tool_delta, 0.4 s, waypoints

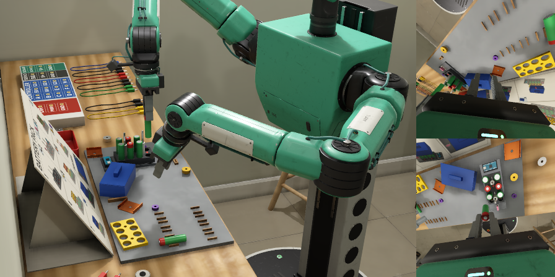R -141 749 1563, 4 99 -13, -25 13 96, 17. L -90 787 1338, -28 90 32, -47 16 -87, 27. Camera 1767, 1 46 89, 100 -3 0

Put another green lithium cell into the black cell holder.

R497508529485501501483 L537532490489512472500
